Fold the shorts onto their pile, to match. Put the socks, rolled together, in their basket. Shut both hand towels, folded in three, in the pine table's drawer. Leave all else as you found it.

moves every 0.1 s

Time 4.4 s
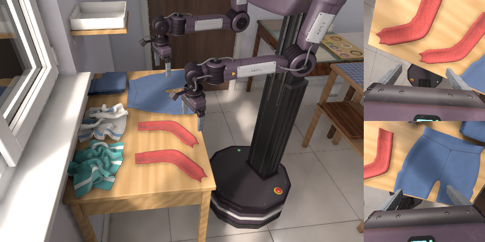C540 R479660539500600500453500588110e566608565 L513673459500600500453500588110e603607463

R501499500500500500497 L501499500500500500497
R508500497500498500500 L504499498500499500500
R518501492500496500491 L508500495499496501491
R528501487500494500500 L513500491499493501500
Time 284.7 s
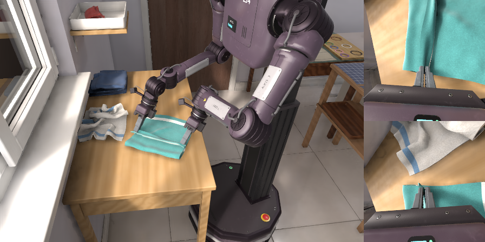C540 R453697472459587471528542586005e546637543 L504697453455585473528542586003e550620390

R501493502 L502493502499499500508
R501496502500501501517 L503495502500500500519
R501497504 L503497503
R503497505500500500526 L502497505500500500514
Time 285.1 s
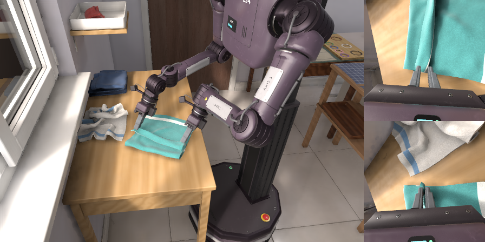C540 R453696474458586472528542586005e547636544 L505695454456585473528542586019e552622390

R504496506 L502496506
R504495508500500500529 L503495507500500500507
R504493509 L504494509
R504491510 L505492510
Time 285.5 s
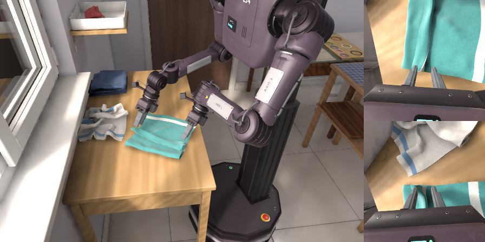C540 R454693477458586471528542586034e550636545 L506693458456586473528542586034e554624393

R505489512 L505489511
R506488513 L505488513
R505489512503500499500 L506489513502500499500
R505491511506499497500 L506491512505499497500
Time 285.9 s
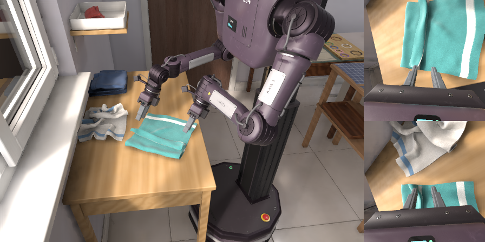C540 R456688483459588474529539587034e554635547 L508688464457587475529539587034e558628397

R507491512508499496500 L507492513508499496500
R508492514509500495500 L508492516509499495500
R509494516510500495500 L509494517509499495500
R510495517510499495500 L510497517510499495500
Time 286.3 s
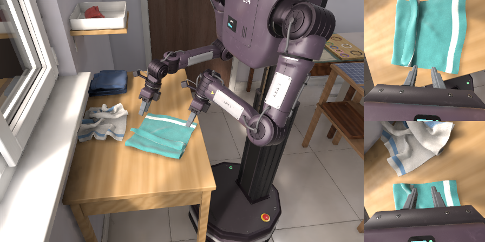C540 R460686490466593486530525592034e553635548 L511686471464593487530525592034e566632400

R510498518510499495500 L509499517510500494500
R510500518510500495500 L509500518510500494500
R510502518511500494500 L509502519510500494500
R510504517510500494500 L509503519509500494500
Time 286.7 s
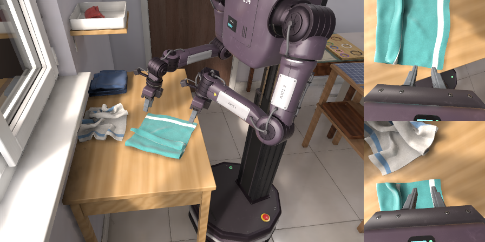C540 R464686498474597501531507595034e551635550 L514686479474596501531507595034e574635406

R509504514508500496500 L507504515507500496500
R507503510505500498500 L505503510505499497500
R504501505503500499500 L503501505
R502500501 L502500501501500500500
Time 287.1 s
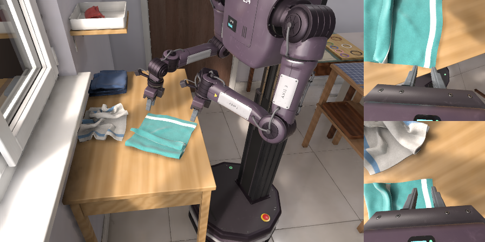C540 R466687502477597508531500595034e549634553 L516687483477597507531500595034e577636409

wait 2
L501499500
L501499500
hold
L500500499
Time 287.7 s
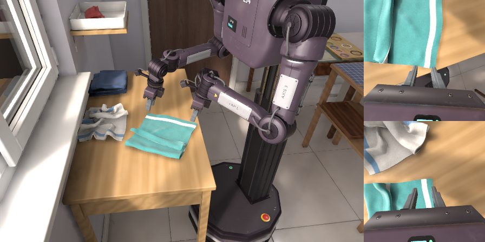C540 R466687502477597508531500595034e549634553 L516687483477597507531500595034e577636409

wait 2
L501499500
hold
R500498496500500500503 L499499496500500500503e498500500
R498496490 L496497490501500501503e500500497
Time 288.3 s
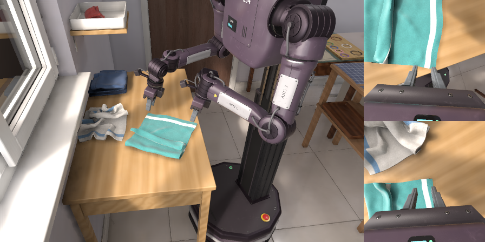C540 R465687501477597508531500595034e549634552 L515687482477597507531500595034e577636409

R495495483500500499493 L491496483501500502493e503499493
R493495477 L489497477e505498490
R493495475499500499486 L488497474501500502486e505497488
R493496475499500499500 L487497474e503497486
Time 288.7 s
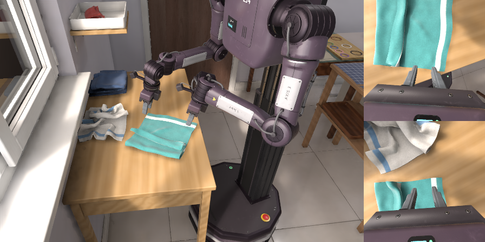C540 R462685492479597507531500595037e543636546 L510686473475596509531500595027e578635404

R493497475500500499481 L487498475500500502491e501496486
R493497474500500499500 L487498477501500503500e500495485
R493498473499500499495 L487500475501500503495e500495483
R493500473500500499500 L487501474502500502500e501493482
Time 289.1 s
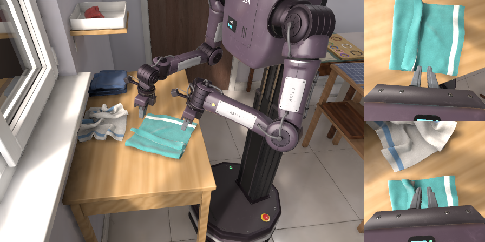C540 R459685481480598507531499595013e535637539 L504686462471595510531500595013e579633397

R493502473501500498496 L487503473503500502496
R492503472502500498500 L486505472503500502500
R493505472502500498500 L486507473503500502500
R494507475502500498500 L487508476504500502500
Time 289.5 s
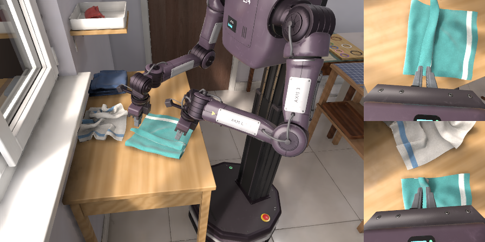C540 R455687468484598510531496595008e525636529 L498688450469594514531496595008e580629388

R495509481502500498492 L491509482503500502492
R497510489 L494509489502500501500
R499511494 L497510494502500501500
R499513497500500500500 L498512496
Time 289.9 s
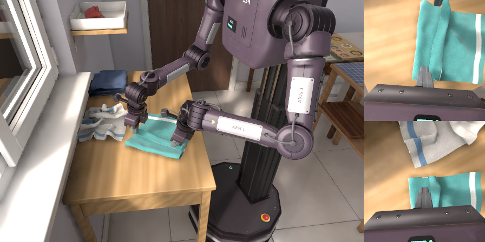C540 R454692462486598512531493595000e520635524 L494692443467593518531493595000e581627384

R499514497 L499513498
R500513497 L499512498
R501511499 L500510499
R501509500 L501508500
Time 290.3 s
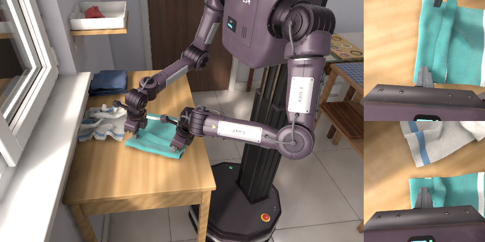C540 R453698460486598512531493595000e519634523 L494698442467593518531492595000e581627384

R501507503 L502505503
R502505505 L503504506
R503504507 L503503507
R503502507 L503501507
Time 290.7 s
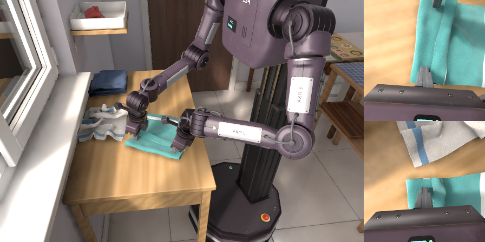C540 R454700462486598512531493595000e519634524 L494700444467593518531493595000e581627385

R503500507 L503500508
R503499508 L503499509
R503500508 L503499509
R502500508 L504500508
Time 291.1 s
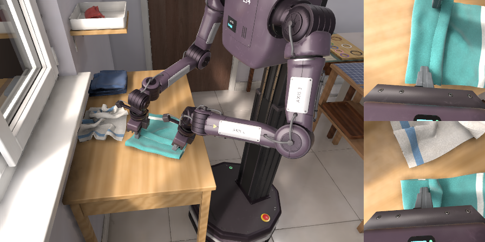C540 R455701465486598512531493595000e521635527 L495700448467593518531493595000e581628386

R502499508 L504500509
R503499508 L503499509
R504499509 L503499510
R505500509 L504500510
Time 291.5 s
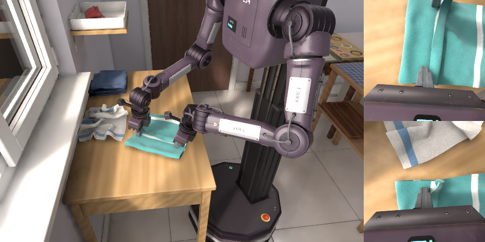C540 R456701469486598512531493595000e523636529 L497700452467593518531493595000e581629387

R504500508 L504500509
R502499506 L504500508
R502499504 L502499505
R501499502 L501499502
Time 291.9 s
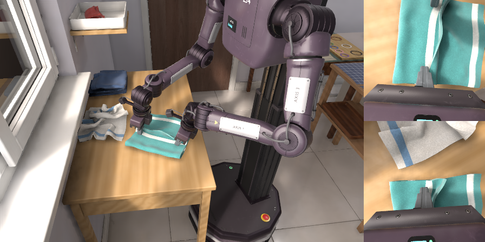C540 R457701471486598512531493595000e525636531 L498700455467593518531493595000e581629389

hold
hold
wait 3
R501500500 L501500500
R501501500 L501501500
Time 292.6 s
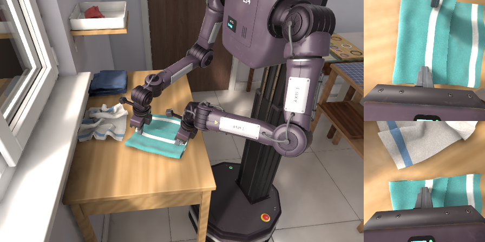C540 R457701471486598512531493595000e525636531 L498700455467593518531493595000e581629389

R501502501 L501503501
R500502501
L500501500
hold
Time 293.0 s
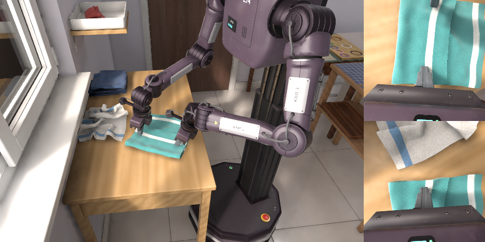C540 R456701471486598512531493595000e524636531 L498701455467593518531493595000e581629389

R501501500
R501500499
R500500498 L500500499
R500500497 L500500498
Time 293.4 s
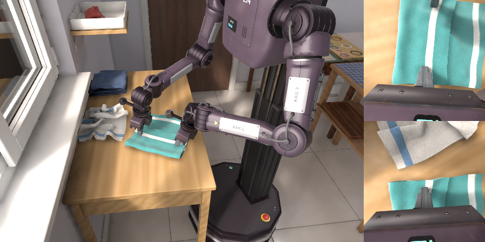C540 R456702471486598512531493595000e524636531 L498701455467593518531493595000e581629389

R499500496 L500500496
R499500495 L500500496
R499500494 L499500496
R498500493 L499500495
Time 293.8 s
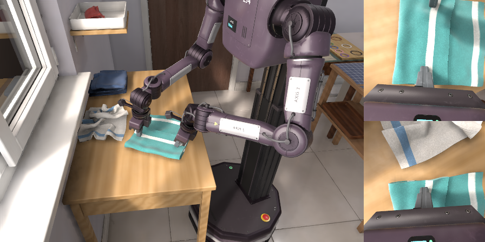C540 R456702469486598512531493595000e523636529 L497701453467593518531492595000e581629388

R498500493 L499500495
R498500494 L499500496
R499500494 L499500496
R499500494 L499500496
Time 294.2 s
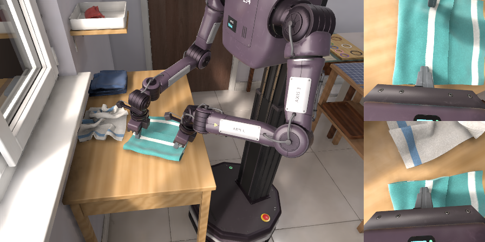C540 R455702466486598512531493595000e521635527 L497701451467593518531493595000e581628387

R498500494 L499500496
R498500494 L499500496
R499500495 L499500497
R500500496 L499500497
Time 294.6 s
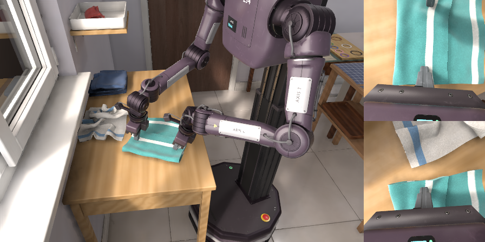C540 R454702463486598512531493595000e520634525 L496701449467593518531492595000e581628387

R500500498
R500500499
hold
hold
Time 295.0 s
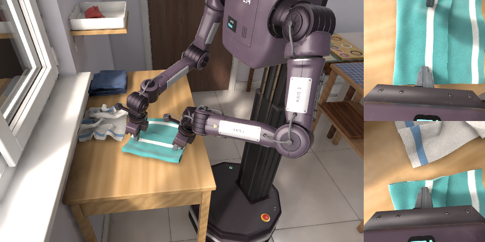C540 R454702462486598512531493595000e519634524 L496701449467593518531492595000e581628387

R501496501500500500514 L501497500499500500514
R501492501499499500509 L501492500499500500509
R500489501 L501488501
R501486502500500500512 L501487503500500500512
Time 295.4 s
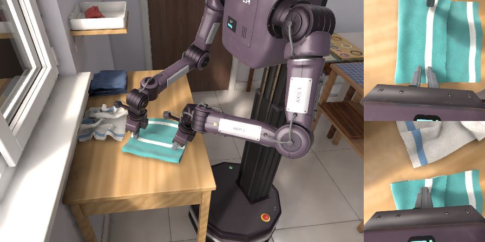C540 R454698463486598512530493595000e520635525 L496698449467593517531493595014e581628387

R501486503 L502487505
R501488505499500500517 L503488506499500500503
R503488510 L504489510498500499500
R505489516499500501506 L506489514498500498515
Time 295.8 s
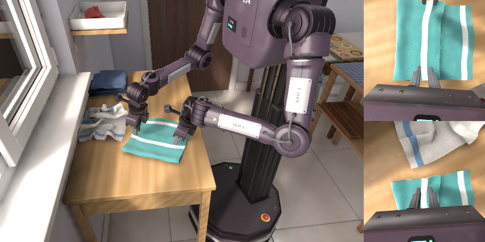C540 R454693466486598510530494595023e523635526 L497693452468593516531494595023e581629389

R505490520 L508490519498500498500
R505491522499500500505 L510491522498500498505
R504493523499500500500 L512493523498500498500
R504495523499500501503 L512494522498500499503
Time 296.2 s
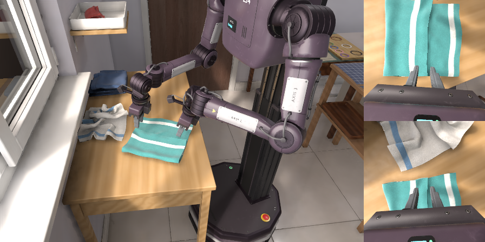C540 R456689476485598509530496595031e529637532 L501689462471595513531496595031e580632395

R504497521 L511497520498500499500
R504499518 L511500518499500498500
R504500517499500500500 L510502518499500498500
R504501516 L509502518498500498500
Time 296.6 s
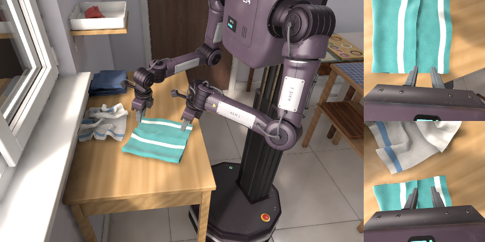C540 R457689484484598507530498595031e535637537 L505689470473596511531498595031e579634400

R504503515499500500500 L509502517498500498500
R504504515499500501503 L510503517498500498503
R504505515 L510505516
R503506515499500500500 L508507515499500499500
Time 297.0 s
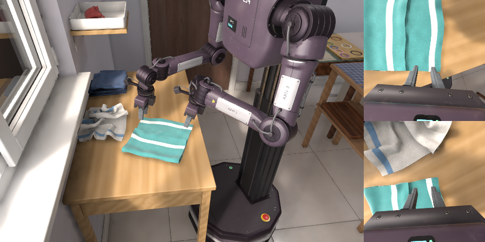C540 R459691491484598506530500595034e540637540 L509691477475597508531500595031e577635404

R502506511499500500500 L507507511499500498500
R502504507 L505504508499501499500
R502502504 L504502504
hold
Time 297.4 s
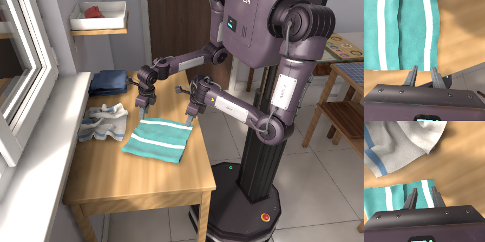C540 R459693493484599505530500595034e542637541 L511693480477597507531501595034e575635406

hold
hold
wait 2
R501503501 L501504503
R500507503 L501508506
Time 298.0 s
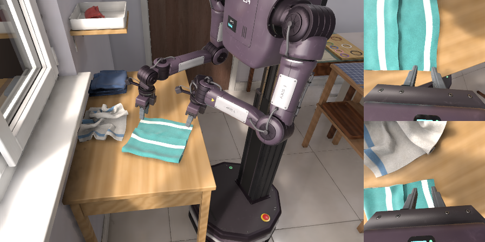C540 R459694494484599505530500595034e542637542 L511694481477597507531500595034e574635406

R500510505 L501510507
R500511505 L500510506
R501510503 L500510505
R500508501 L500508503
